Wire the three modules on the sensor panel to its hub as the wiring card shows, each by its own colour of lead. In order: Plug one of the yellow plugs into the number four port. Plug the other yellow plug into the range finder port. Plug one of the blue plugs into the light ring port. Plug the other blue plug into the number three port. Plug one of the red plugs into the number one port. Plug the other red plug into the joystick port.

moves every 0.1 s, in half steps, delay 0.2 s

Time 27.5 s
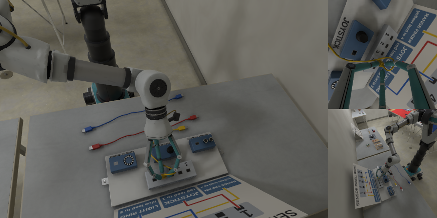C557 R512656289517579441521438424023t500482699i515509699m484509699e412574337

R498476513e499484496
R496462520501504499500e496474493
R496454525506506497500t500497500i504502500m498501500e493476493
R497452530516514491500i502501500e488478492
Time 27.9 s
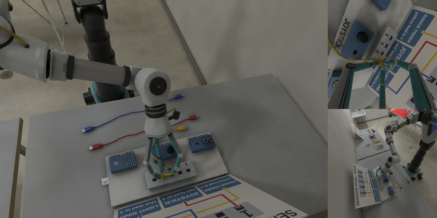C557 R512653290517579441521438424026t500482699i518511700m484510699e411572336

R499454531525522485500i501500500
R499456534532530481500
R501458537533532480500
R503462541533534480500
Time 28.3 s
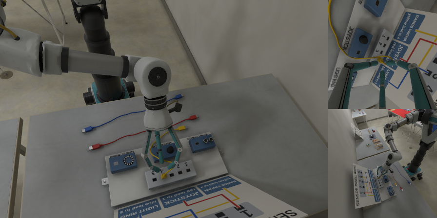C557 R511647295516584448509446416028t500479699i516509699m482511699e409569335

R498470542533534480500
R500478544535534479500i499500500
R501482545535532479500
R502486547535532479500e482512498
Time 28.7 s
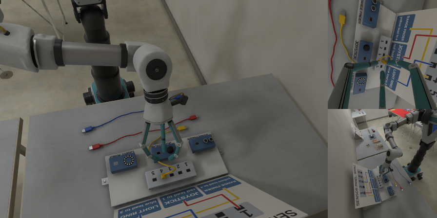C557 R511642302518590460488462408030t500479699i519511700m482511699e407569335

R505490547535532479500e479512498
R507496548535534479500
R507500548535534479500
R505504547535534479500
